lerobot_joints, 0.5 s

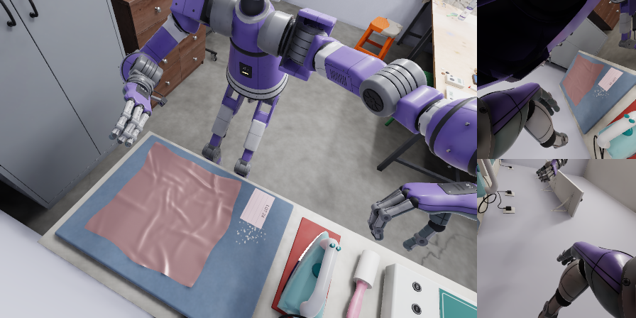R joints 58 34 -32 125 8 -41 -7, 590 -80 1112, 93 -2 -36, 25 76 60, 96, tips 15 -12 123, 21 106 124, 4 106 125, -13 107 122. L joints 132 48 -40 13 82 -112 -121, 550 497 1186, 49 -4 -87, -1 100 -5, 46, tips 15 -17 125, 21 -77 126, 4 -77 125, -12 -78 122. Torso joints 429. Camera 809 266 1563, -56 -16 -81, -44 89 13
{"right_j1.pos": 58.3, "right_j2.pos": 34.0, "right_j3.pos": -31.7, "right_j4.pos": 125.4, "right_j5.pos": 7.5, "right_j6.pos": -41.4, "right_j7.pos": -7.2, "right_grip.pos": 100, "right_thumb_x.pos": 15.0, "right_thumb_y.pos": -12.1, "right_thumb_z.pos": 123.0, "right_index_x.pos": 21.1, "right_index_y.pos": 105.7, "right_index_z.pos": 124.2, "right_middle_x.pos": 4.0, "right_middle_y.pos": 106.4, "right_middle_z.pos": 125.3, "right_ring_x.pos": -12.5, "right_ring_y.pos": 106.8, "right_ring_z.pos": 121.6, "left_j1.pos": 132.0, "left_j2.pos": 47.9, "left_j3.pos": -39.6, "left_j4.pos": 13.1, "left_j5.pos": 81.7, "left_j6.pos": -112.1, "left_j7.pos": -120.6, "left_grip.pos": 47, "left_thumb_x.pos": 14.7, "left_thumb_y.pos": -16.5, "left_thumb_z.pos": 124.7, "left_index_x.pos": 21.1, "left_index_y.pos": -77.0, "left_index_z.pos": 125.7, "left_middle_x.pos": 3.7, "left_middle_y.pos": -77.2, "left_middle_z.pos": 125.0, "left_ring_x.pos": -12.3, "left_ring_y.pos": -78.2, "left_ring_z.pos": 121.6, "t1.pos": 428.5}

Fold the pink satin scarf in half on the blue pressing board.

{"right_j1.pos": 43.6, "right_j2.pos": 32.8, "right_j3.pos": -22.7, "right_j4.pos": 133.2, "right_j5.pos": 14.5, "right_j6.pos": -71.1, "right_j7.pos": 13.3, "right_grip.pos": 100, "right_thumb_x.pos": 14.9, "right_thumb_y.pos": -12.0, "right_thumb_z.pos": 123.1, "right_index_x.pos": 21.1, "right_index_y.pos": 105.6, "right_index_z.pos": 124.3, "right_middle_x.pos": 3.9, "right_middle_y.pos": 106.3, "right_middle_z.pos": 125.3, "right_ring_x.pos": -12.6, "right_ring_y.pos": 106.7, "right_ring_z.pos": 121.6, "left_j1.pos": 131.4, "left_j2.pos": 48.2, "left_j3.pos": -39.4, "left_j4.pos": 13.9, "left_j5.pos": 82.0, "left_j6.pos": -112.1, "left_j7.pos": -120.2, "left_grip.pos": 47, "left_thumb_x.pos": 15.2, "left_thumb_y.pos": -17.3, "left_thumb_z.pos": 124.5, "left_index_x.pos": 21.9, "left_index_y.pos": -76.7, "left_index_z.pos": 125.8, "left_middle_x.pos": 3.7, "left_middle_y.pos": -77.1, "left_middle_z.pos": 125.0, "left_ring_x.pos": -12.3, "left_ring_y.pos": -78.5, "left_ring_z.pos": 121.6, "t1.pos": 429.3}
